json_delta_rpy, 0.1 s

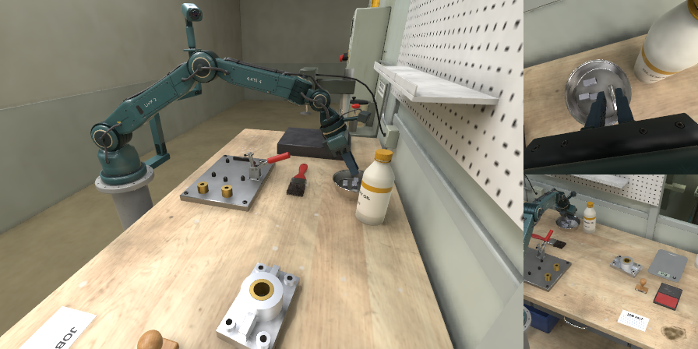R 720 116 95, 51 -1 -86, -2 -100 0, 17. Camera 653 -563 413, -26 85 -47, 96 29 -2

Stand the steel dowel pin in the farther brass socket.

{"arm": {"position": {"x": 1.5, "y": 0.5, "z": -0.8}}}
